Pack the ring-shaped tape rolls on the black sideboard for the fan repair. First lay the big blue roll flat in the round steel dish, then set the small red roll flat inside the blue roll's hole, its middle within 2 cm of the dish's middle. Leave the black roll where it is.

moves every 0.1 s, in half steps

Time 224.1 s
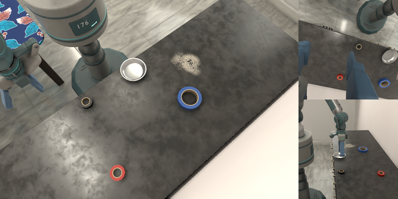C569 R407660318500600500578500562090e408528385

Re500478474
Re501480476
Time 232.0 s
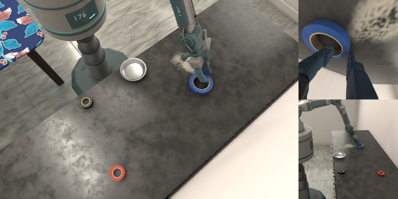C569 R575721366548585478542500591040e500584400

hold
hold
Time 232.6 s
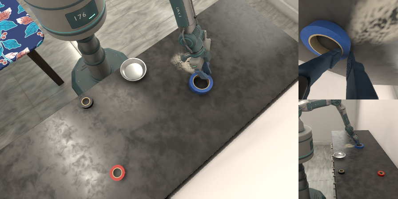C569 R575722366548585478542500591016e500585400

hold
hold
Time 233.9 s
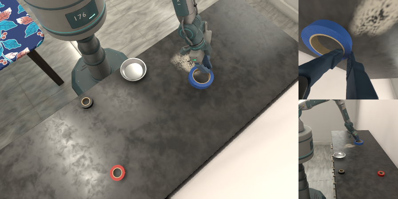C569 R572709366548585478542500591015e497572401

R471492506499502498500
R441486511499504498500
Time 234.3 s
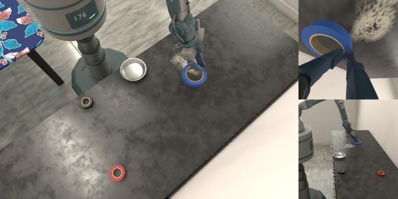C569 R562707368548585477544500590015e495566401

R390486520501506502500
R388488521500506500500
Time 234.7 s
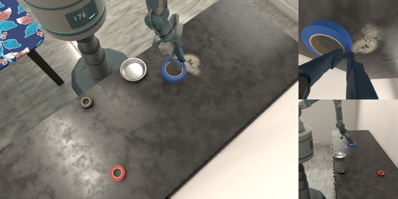C569 R538705373547584475548499588015e490557399

R388496521501508502500
R388498521501508502500
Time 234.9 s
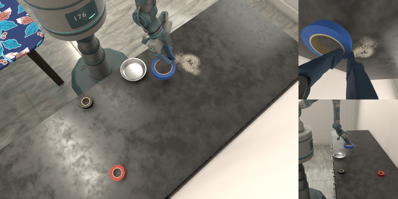C569 R526704375546585474551499586015e488555397

R386500522500510500500
R388502521500510500500
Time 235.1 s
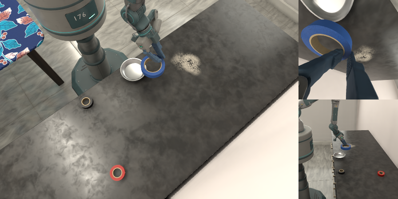C569 R515705377546585472553499585015e487555395

R397504517500510500500
R412504515500510500500
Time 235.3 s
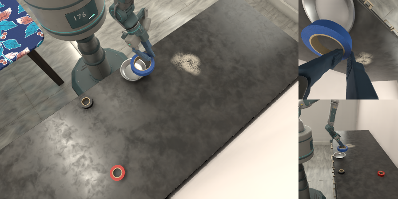C569 R503705380545585471556499583015e485557392

R438502510500508500500
R460500508
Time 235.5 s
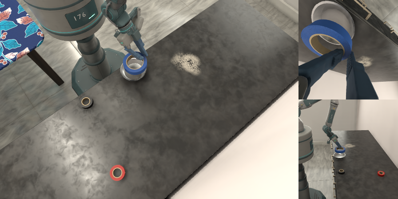C569 R496706381544585470559498581015e485559389

R479500504501502502500
R488500503
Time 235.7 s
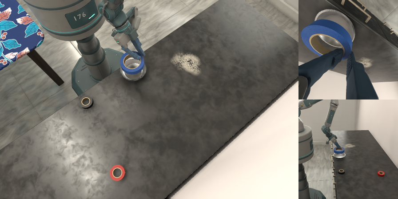C569 R494706381543585470560498580015e485559388

R494498501500502500500
hold
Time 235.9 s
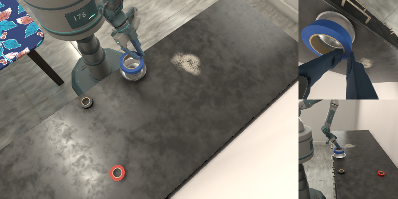C569 R493706381543585470560498580015e485559388

hold
R498498501
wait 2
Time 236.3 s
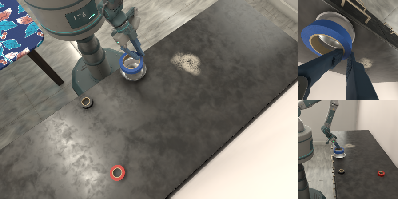C569 R493706382543585469560498580015e485560388

hold
R499516498
R501534494
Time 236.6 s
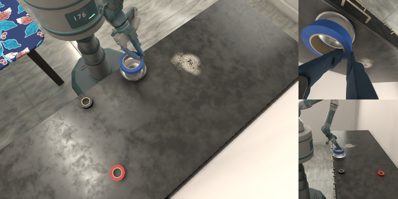C569 R493707381543585469560498580015e485561388

R503540493
R502536496
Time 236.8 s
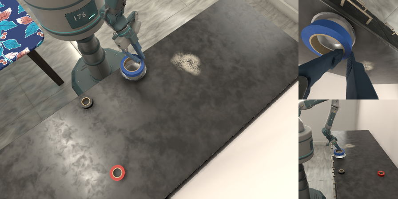C569 R494712380543585469560498580015e486566386

R497530499
R497524499
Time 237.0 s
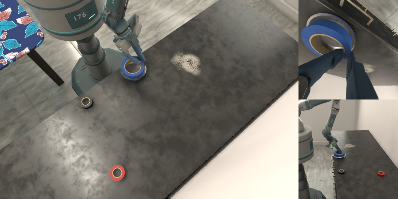C569 R494716380543585469560498580015e487570385

R498514501
R498506501500500500514
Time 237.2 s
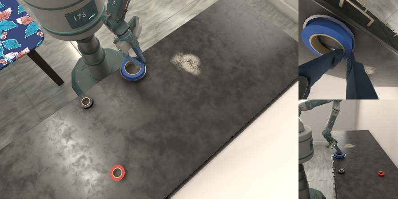C569 R494718380543585469560498580015e488572385

R498502501500500500513
hold
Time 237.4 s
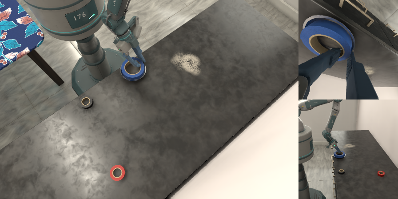C569 R494718380543585469560499580029e488573385

hold
hold
hold
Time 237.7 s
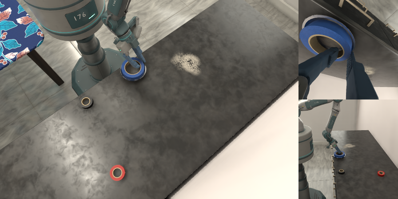C569 R494719380543585469560498580028e488573385

R499470503
R499444498500502500500
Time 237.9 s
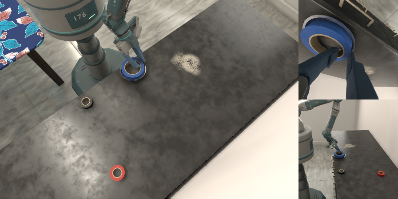C569 R494717380543585469560498580028e488571385

R496438467500510500500
R491450433500516500503
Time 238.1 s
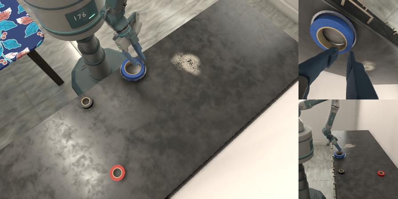C569 R494710378542585468563499578028e485563386

R487468404500520500503
R485486394500522500503
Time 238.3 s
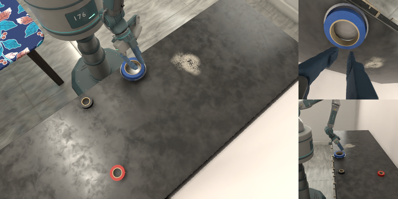C569 R493706368540585465568498573031e478558381

R485494389500522500497
R485496389498520501495
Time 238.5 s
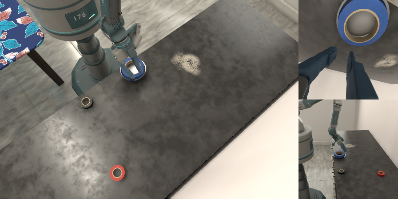C569 R491706356537585462574498568030e472556376

R486494391498518501500
R487494393498518501500
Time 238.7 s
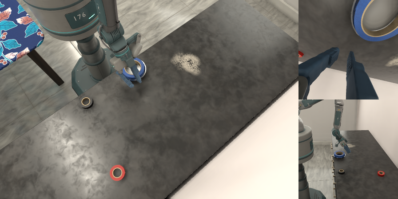C569 R490706344534585460578498563026e467556371

R486494391498518501500
R486496391498516501500
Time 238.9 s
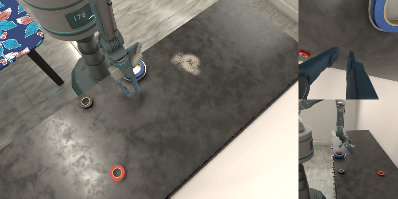C569 R488705332531585457582499557026e463556368

R486496391501514502500
R486494391501514502500
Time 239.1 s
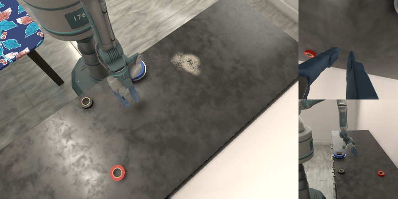C569 R487705320528585456585499553026e458557364

R487494393498514501500
R487494393498512501500
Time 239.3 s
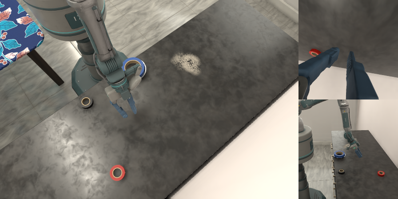C569 R485705308526586455587499549026e455559361

R485496394498510501500
R486496391498510501500
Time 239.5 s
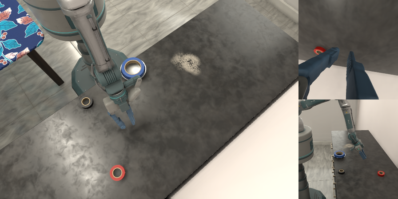C569 R483705296524586454589499545026e452561358

R487500393498510501500
R487500393500510500503
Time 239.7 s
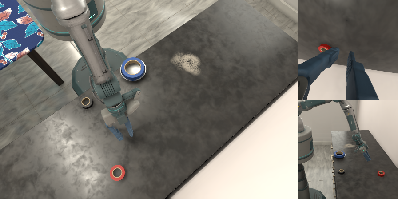C569 R482705284522586453591500542026e449565355

R486504395501508502503
R487508397501508502503
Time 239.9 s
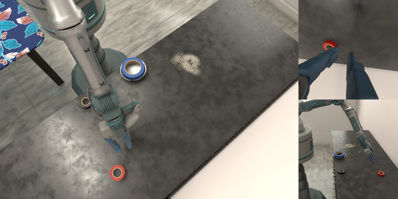C569 R480706273520586454592500539029e447571352

R488512406498508501496
R488512420496506498500
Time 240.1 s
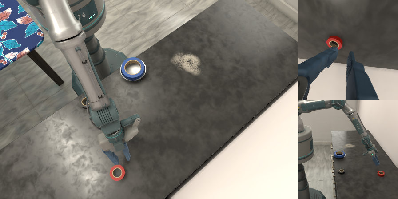C569 R479708262518587453593500536029e445578350

R489510445
R494506468497502499500
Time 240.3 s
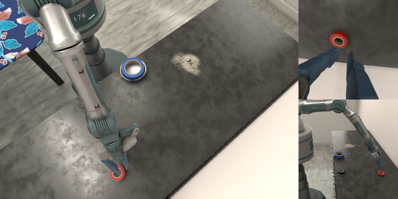C569 R478709255518586453594499535025e444583348

R499502487
R500498496
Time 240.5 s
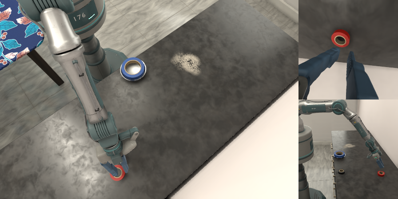C569 R478710253518586452594500535025e443586348

R499498498
hold
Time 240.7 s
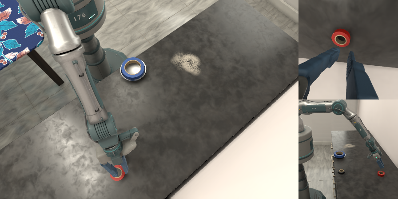C569 R478710253518586452594500535025e443586348

hold
hold
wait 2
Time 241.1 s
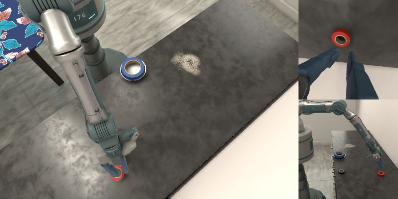C569 R478710253518586452594500535025e443586347

hold
R503496505
hold
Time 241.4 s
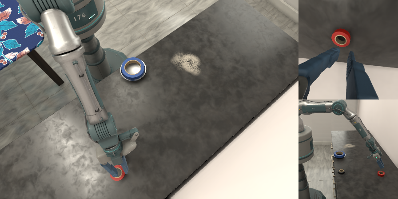C569 R478710253518586452594500535025e443586348

hold
R499498503
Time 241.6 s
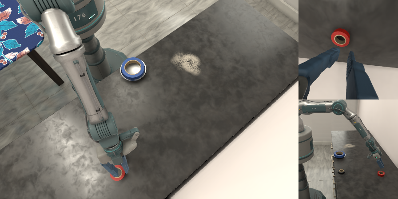C569 R478710253518586452594500535025e444586348

hold
R499500503
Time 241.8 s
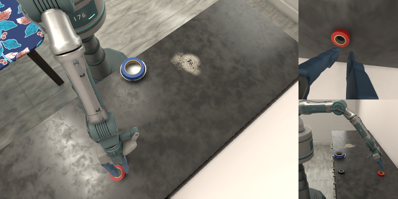C569 R478710253518586452594500535025e444586348

R500518496
R501538490
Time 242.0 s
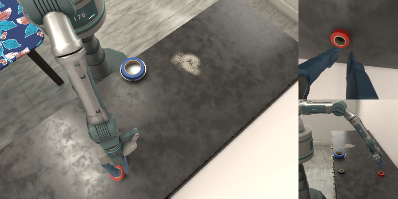C569 R478713252518586452594500535025e444588347

R501546490
R500540493
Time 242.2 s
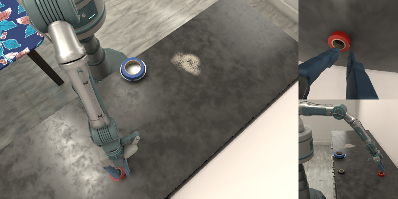C569 R478718251518586452594500535025e444595347

R499534498
R499528503
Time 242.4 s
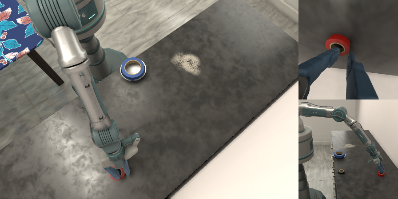C569 R478722250518586452594500535025e443599347

R499516503
R499502503
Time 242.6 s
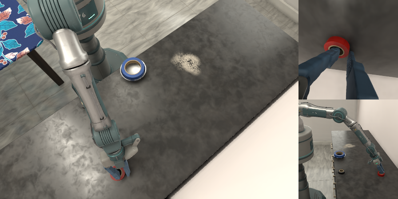C569 R478723250518586452594500535025e443601347

hold
R499498503500500500475
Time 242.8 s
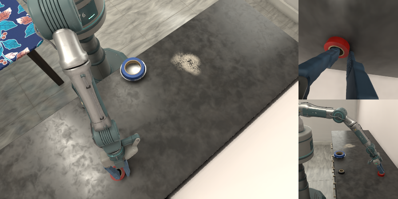C569 R478724250518586452594500535025e443601347

hold
hold
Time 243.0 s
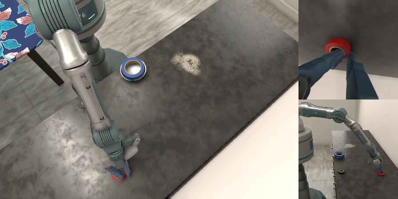C569 R478724250518586452594500535013e443602347

hold
R500494504
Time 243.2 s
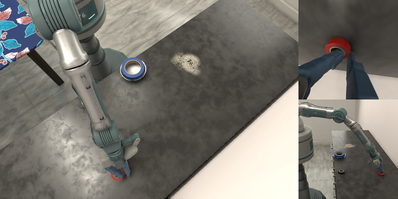C569 R478724250518586452594500534013e443602347

R500480504
R500462504
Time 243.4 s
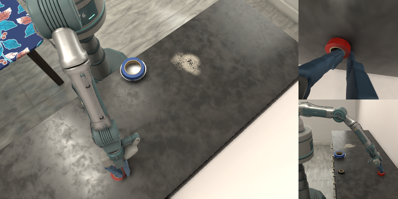C569 R478722251518586451594500534012e443600347

R500448507
R500444514
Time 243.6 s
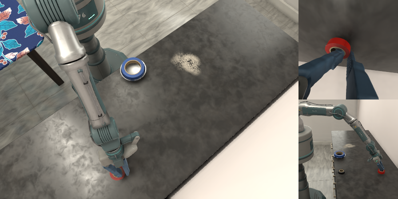C569 R478716251518585451594500535012e443595347

R500452514
R500466512
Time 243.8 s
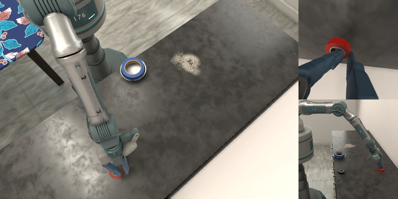C569 R478712253518585451594500535012e444589347

R500484507
hold
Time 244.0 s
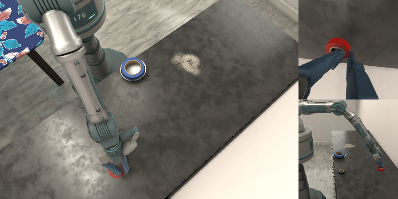C569 R478711253518586452594500535012e444587347

hold
R503490527499502498500
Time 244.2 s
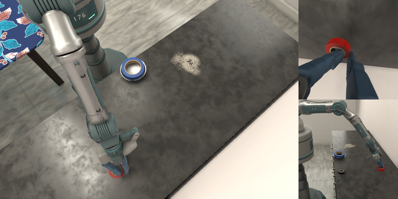C569 R478711253518586452594500534012e444587347

R504486556500504496500
R506482581500506493500
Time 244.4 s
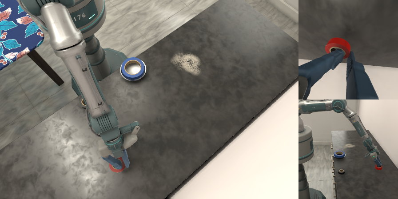C569 R479709260519585451594498533012e445582349

R507482597499506491500
R507482606501506490500
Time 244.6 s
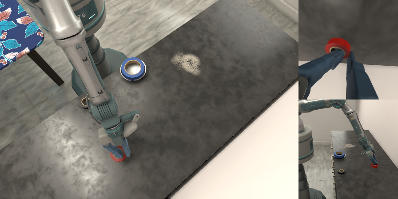C569 R480707271521584450595495530012e446575351

R509482608501506490500
R507484606501506490500
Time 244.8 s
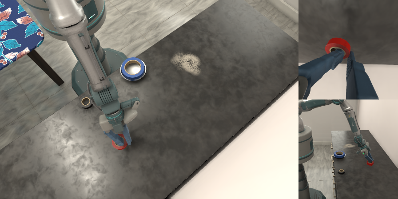C569 R481706282523583449596491528012e448568354

R507486606501506490500
R507488606503504489500
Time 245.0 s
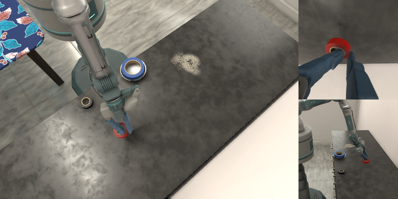C569 R481705293525582449596487526012e450563357

R509490608503504489500
R507490606503504489500
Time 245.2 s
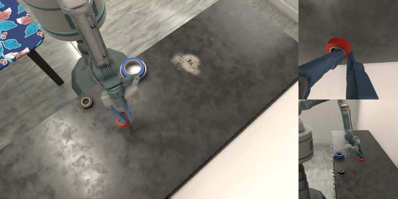C569 R483704305527582449596483524012e452560360

R509492605503502489500
R507492606503502489500
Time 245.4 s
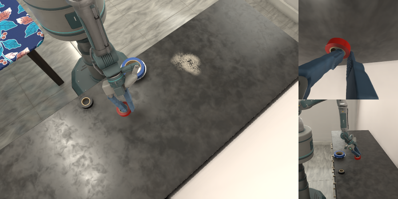C569 R484703316530581449595479524012e455557362

R509494608503502489500
R509494608503500489500
